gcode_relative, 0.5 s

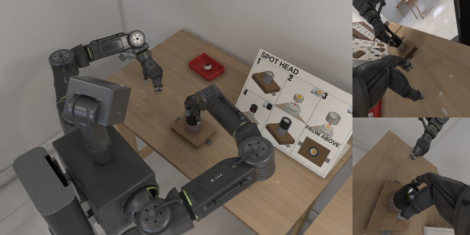R 463 119 104, 0 -1 -100, 24 97 -1, 74, tips 12 -4 105, 20 82 106, 6 83 106, -8 34 55, -18 33 49. L 449 367 78, -1 -1 -100, -4 100 -1, 64, tips 12 -1 105, 20 -77 105, 5 -78 105, -8 -34 55, -18 -33 50. Base. Camera -114 -587 1156, 37 53 -76, 78 -62 -5

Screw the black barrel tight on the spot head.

T1 G91 G1 X0.7 Y0.7 Z0.5 A0.2 B0.1 C35.7 S74.0
T2 G91 G1 X0.0 Y0.0 Z0.0 A0.0 B0.0 C0.0 S64.1
